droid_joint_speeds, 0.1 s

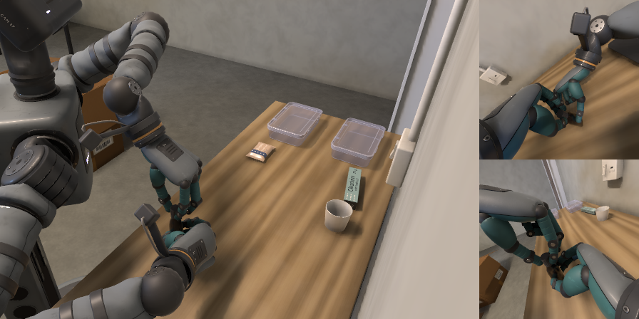R joints 121 118 -119 123 134 -64 0, 273 -224 802, -25 80 -55, 96 29 0, 15, tips 15 30 124, 24 59 125, 6 61 125, -10 40 59, -21 39 54. L joints 123 -12 -86 99 85 -70 77, 273 -222 859, 0 0 -100, -73 68 0, 10, tips 15 -32 124, 24 -57 126, 6 -57 125, -11 -43 56, -22 -42 51. Torso joints 501. Camera 214 -754 1346, 26 78 -58, 96 -28 4

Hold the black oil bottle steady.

[0.00, 0.01, 0.00, -0.01, 0.01, -0.01, -0.01, 1.00, 0.000, 0.000, 0.000, 0.000, 0.000, 0.000, 0.000, 0.000, 0.000, 0.000, 0.000, 0.000, 0.000, 0.000, 0.000, -0.56, 0.31, 0.17, -0.15, 0.42, 0.49, -2.26, 1.00, 0.001, -0.022, -0.015, -0.005, 0.020, -0.014, 0.001, 0.013, -0.015, 0.000, 0.000, 0.000, 0.000, 0.000, 0.000, -0.001]
